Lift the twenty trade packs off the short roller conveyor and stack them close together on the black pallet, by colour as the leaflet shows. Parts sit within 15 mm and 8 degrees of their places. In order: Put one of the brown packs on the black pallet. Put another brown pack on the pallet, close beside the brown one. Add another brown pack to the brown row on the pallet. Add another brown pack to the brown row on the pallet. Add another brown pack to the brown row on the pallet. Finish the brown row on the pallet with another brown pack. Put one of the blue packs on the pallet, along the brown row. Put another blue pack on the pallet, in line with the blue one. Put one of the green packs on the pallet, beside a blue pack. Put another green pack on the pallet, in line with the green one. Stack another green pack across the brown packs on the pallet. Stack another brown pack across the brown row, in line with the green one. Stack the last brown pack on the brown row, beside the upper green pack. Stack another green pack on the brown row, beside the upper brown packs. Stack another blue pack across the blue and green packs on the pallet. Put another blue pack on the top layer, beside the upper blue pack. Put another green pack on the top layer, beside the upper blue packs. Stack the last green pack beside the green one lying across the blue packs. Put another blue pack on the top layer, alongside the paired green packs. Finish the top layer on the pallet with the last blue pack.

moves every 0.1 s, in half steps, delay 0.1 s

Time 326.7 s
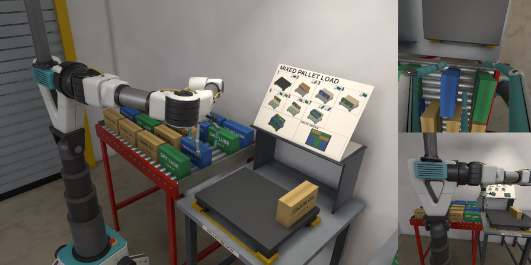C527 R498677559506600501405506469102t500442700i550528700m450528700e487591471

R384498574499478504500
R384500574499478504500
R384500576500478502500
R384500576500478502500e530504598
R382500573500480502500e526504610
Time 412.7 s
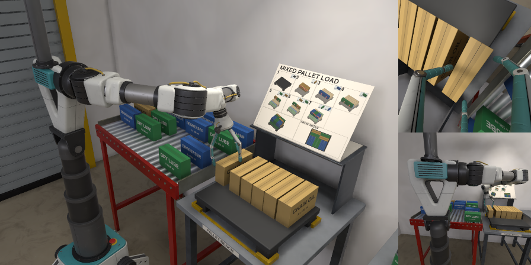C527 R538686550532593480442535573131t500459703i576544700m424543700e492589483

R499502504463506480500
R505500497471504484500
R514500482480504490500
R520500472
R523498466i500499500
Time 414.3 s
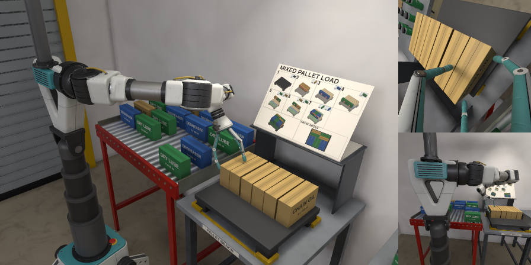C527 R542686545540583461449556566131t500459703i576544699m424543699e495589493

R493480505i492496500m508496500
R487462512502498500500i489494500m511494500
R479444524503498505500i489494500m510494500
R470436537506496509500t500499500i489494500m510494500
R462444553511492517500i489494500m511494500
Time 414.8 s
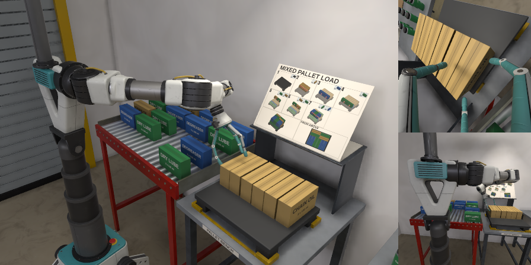C527 R540679547539584463448554566123t500443699i563537699m436537699e495587492

R455462568517490524500i489494500m511494500
R451480580522486531500t500501500i499499500m501500500
R451492586526484534500t500508500i491495501m508495501
R450498590528482534500t500500501i498498500m502499500e505504515
R450500590528482534500t500498500i496498500m504498500e505504517
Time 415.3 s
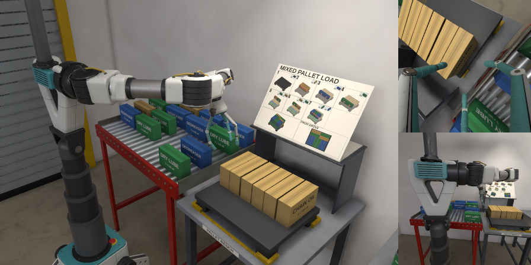C527 R529674565524595479433532567102t500447699i551530700m448530700e496586495

R452500590528480532500m501499500
R454500591527478528500m501499500
R457502589522472523500
R458502585515466515500
R458502583508460510500
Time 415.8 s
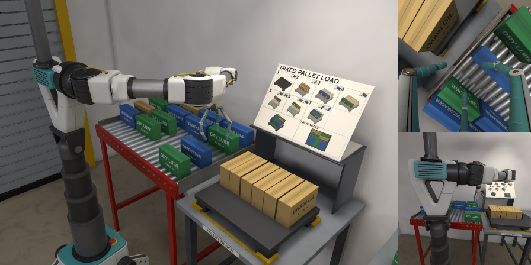C527 R518675586504600498418504557102t500443699i550529700m450529700e497588502

R460502582503456505500
R463502578502454500500
R465500579500452500500
R465500579500452498500
R467502579500452498500e498502575
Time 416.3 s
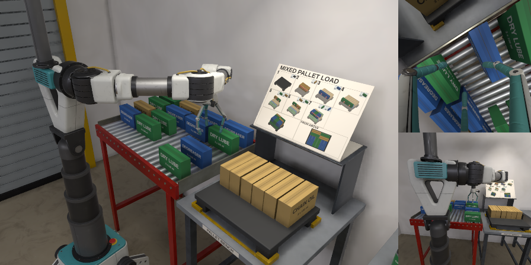C527 R511676604501600501403501526102t500443699i550529700m450529700e498590517

R467502579500454498500e495502573
R469502579500454500500e492500576
R469500579500454500500e490506578
R471502580500452498500e486510575
R471502582500452498500e484512578
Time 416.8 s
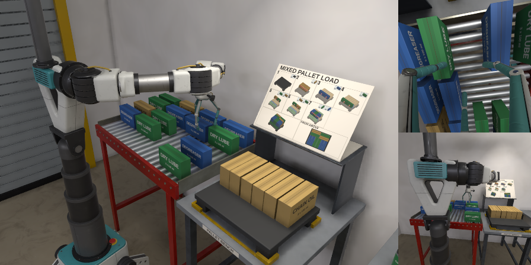C527 R504677621501600501400501490102t500443699i550529700m450529700e496590535

R473500582500452498500e480508577
R473502582500452498500
R474500583500452498500
R475502581500454500500
R476502575500458500500
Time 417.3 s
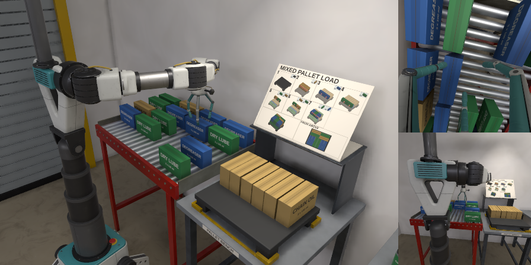C527 R499678640501600501411501455102t500443699i550529700m450529700e490592553

R481502563500464498500
R486500548502472498500
R490498529502484498500
hold
hold
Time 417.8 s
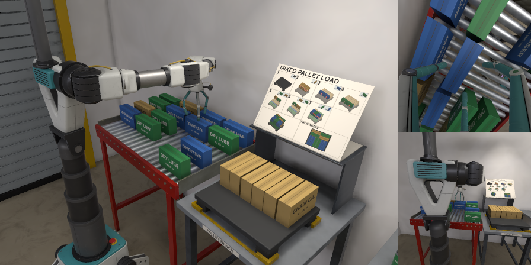C527 R496679651501600501423501436102t500443699i550529700m450529700e486593562

hold
hold
hold
R498518498
R501540496498500498500
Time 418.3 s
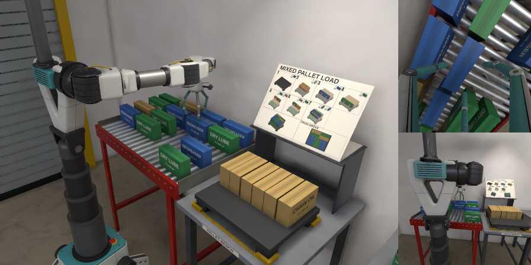C527 R496679651501600502423502436102t500443699i550529700m450529700e486593562

R501560496
R500566500
R500558500
R502544502
R502524502
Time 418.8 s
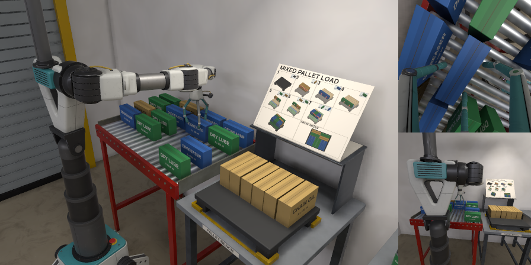C527 R497693651502600501423502436102t500443699i550529700m450529700e484600564

hold
hold
hold
Rt500515500i491494500m510495500
Rt500514501
Rt500510502
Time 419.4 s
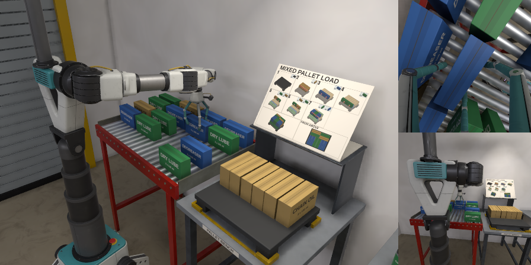C527 R497694651502600501423502436090t500451699i546526700m455526700e484601564

Rt500508502
Rt500510502i497498500m501499500
Rt500512501i496498500
Rt500513499i495497499m501498499
Rt500513499i495495499m501496499
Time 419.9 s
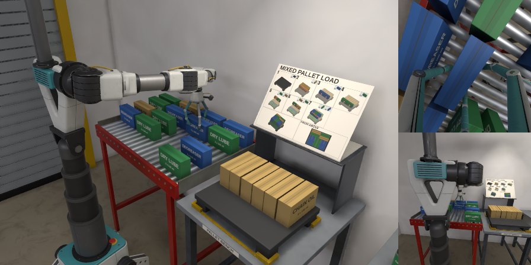C527 R497694651502600501423502436078t500460703i541525700m459525700e484601564

Ri495493499m502494499
Ri496490499m502491499
Ri496487499m503489499
Ri497485499m504487499
R496498499
R496492499
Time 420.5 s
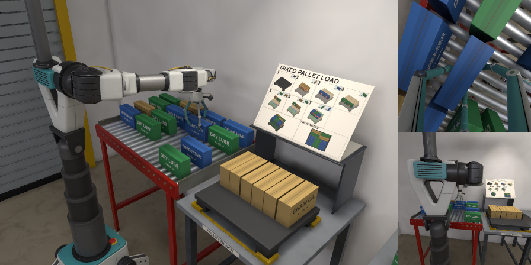C527 R497694651502600501423502436077t500460703i541523699m459523699e484601564

R498464500
R498426500
R498386502
R494364499
R496362499
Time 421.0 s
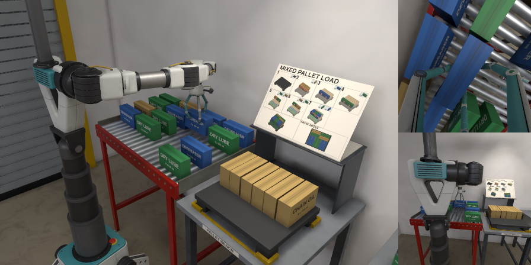C527 R497678651502600501423502436077t500459703i541522699m459522699e486593562

R496374499
R496412499
hold
hold
hold
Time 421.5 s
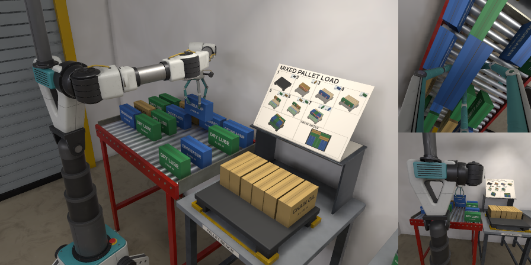C527 R497662651502600501423502436077t500459703i541522699m459522699e486585562

hold
R496494499
R496490489
R496486469
R501482439
R506478411
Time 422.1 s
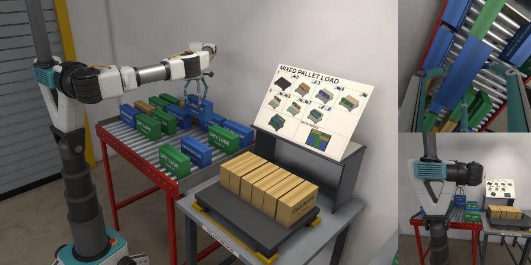C527 R497661648502600501423502436077t500459703i541521699m459522699e488584557

R513480388
R518484377e538492379
R523488370e531492372
R525490370500498500500e524496374
R529490371e517500373
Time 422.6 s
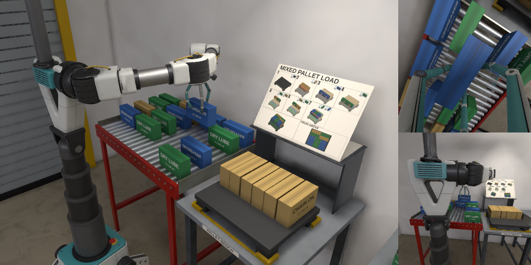C527 R502659624502600502423503436077t500459703i541521699m459522699e496582530

R531488372e509504377
R531492372e502504376
R533492372
R535490374
R535490372
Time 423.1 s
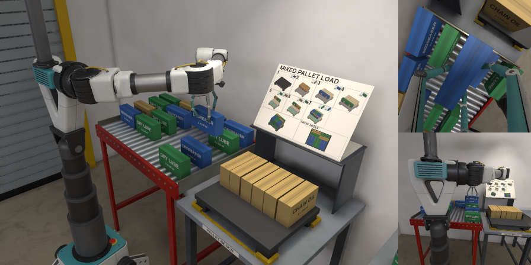C527 R509658595502600502424503435077t500459703i541521699m459522699e497583503

R537490373
R537492373500500500500
R537492375
R537494375
R539494373
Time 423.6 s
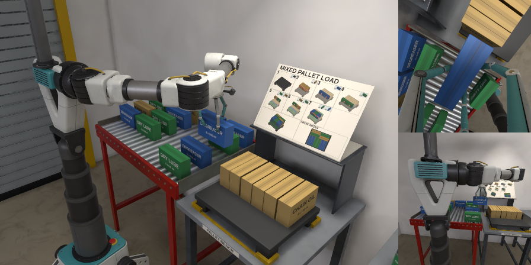C527 R518657567502600502424503435077t500459703i541521699m459522699e490586478

R539494373
R539494373
R538494375
R538496375
R540494376
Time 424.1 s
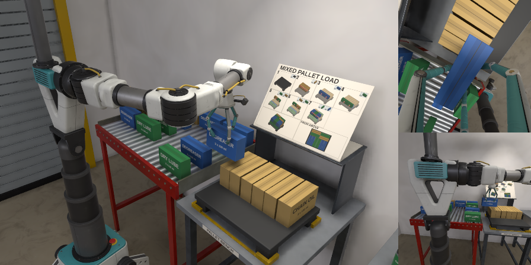C527 R528657539502600502424503435077t500459703i541521699m459522699e480589459

R540494376
R541494374e454514447
R541494374
R543494374
R542494376
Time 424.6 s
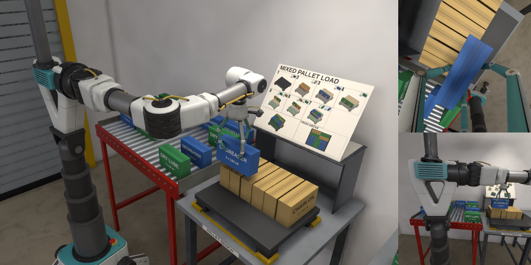C527 R538657512502600502424503435077t500459703i541521699m459522699e470591448

R540494376
R540498378
R539504383
R534524397
R529548412
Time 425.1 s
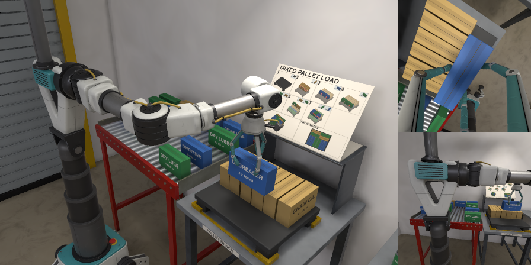C527 R548658485502600502424503435077t500459703i541521699m459522699e465591443

R521574431
R515594446
R510594461
R506580471
R502552482
